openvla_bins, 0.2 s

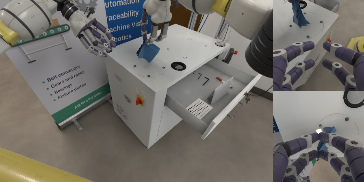R 83 -307 825, -9 44 89, 39 84 -37, 0, tips 29 -9 233, 29 10 233, -29 11 236, -29 -13 237. L -167 -244 832, 68 64 36, -28 68 -67, 22, tips 30 24 234, 29 -24 235, -29 -24 235, -29 24 235. Camera 1402, 0 -70 -71

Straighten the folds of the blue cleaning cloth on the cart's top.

135 123 132 131 134 133 0 128 128 128 128 128 128 128 128 128 128 128 128 128 128 128 128 128 128 28 128 128 128 128 128 128 128 128 128 128 128 128
